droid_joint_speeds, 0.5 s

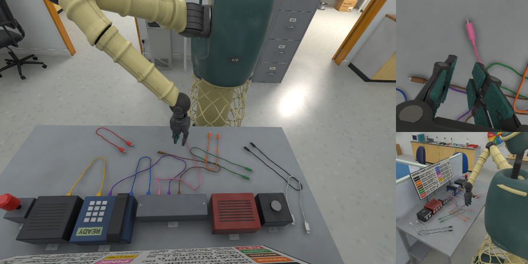R joints 125 46 22 136 -102 -45 -81, 485 -261 892, 0 0 -100, 31 95 0, 28. Torso joints 733. Base. Camera 1024 -234 1593, -64 7 -77, 3 100 6

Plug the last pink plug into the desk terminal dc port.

[-0.01, -0.10, -0.05, 0.11, -0.17, 0.07, -0.47, 0.73, 0.003, 0.000, 0.000, 0.000]
